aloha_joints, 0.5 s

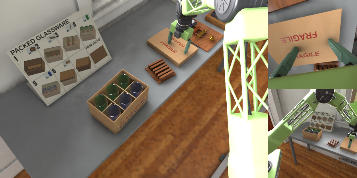R joints -5 48 87 0 45 49, 958 77 46, 0 0 -100, -70 -71 0, 102. Torso joints 555. Base. Camera 89 356 907, 56 -2 -83, -3 -100 1
[-0.086, 0.829, 1.519, -0.002, 0.790, 0.862, 0.98, 0.555, 0.000, 0.000, 0.000]

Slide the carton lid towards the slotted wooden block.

[-0.046, 0.764, 1.699, 0.007, 0.676, 0.952, 1.00, 0.554, 0.000, 0.000, 0.000]
